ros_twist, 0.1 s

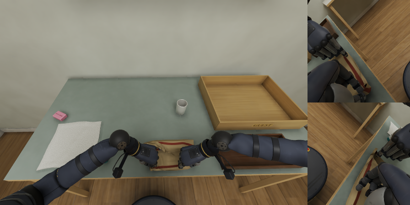R 307 -151 27, 0 -1 -100, -14 99 -1, 17, tips 15 24 124, 15 69 126, 6 44 74, -10 40 66, -22 40 59. L 312 19 32, 0 -1 -100, 13 99 -1, 0, tips 15 -43 123, 16 -55 124, 7 -45 63, -10 -43 56, -22 -41 51. Base. Head 0 49. Camera 128 0 673, 66 0 -75, 0 -100 0

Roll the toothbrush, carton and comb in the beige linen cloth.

right_twist: {linear: {x: -0.002, y: 0.001, z: -0.023}, angular: {x: 0.00, y: 0.00, z: 0.00}}
right_gripper: {position: 0.022}
right_thumb: {thumb_x: 0.000, thumb_y: 0.000, thumb_z: 0.000}
right_index: {index_x: 0.000, index_y: 0.000, index_z: 0.000}
right_middle: {middle_x: 0.000, middle_y: 0.000, middle_z: 0.000}
right_ring: {ring_x: 0.000, ring_y: 0.000, ring_z: 0.000}
right_little: {little_x: 0.007, little_y: -0.011, little_z: 0.013}
left_twist: {linear: {x: -0.003, y: 0.001, z: -0.008}, angular: {x: 0.00, y: 0.00, z: 0.00}}
left_gripper: {position: 0.000}
left_thumb: {thumb_x: 0.000, thumb_y: 0.000, thumb_z: 0.000}
left_index: {index_x: 0.000, index_y: 0.000, index_z: 0.000}
left_middle: {middle_x: 0.000, middle_y: 0.000, middle_z: 0.000}
left_ring: {ring_x: 0.000, ring_y: 0.000, ring_z: 0.000}
left_little: {little_x: 0.000, little_y: 0.000, little_z: 0.000}
cmd_vel: {linear: {x: 0.000, y: 0.000}, angular: {z: 0.00}}
head: {pan: 0.00, tilt: 0.00}
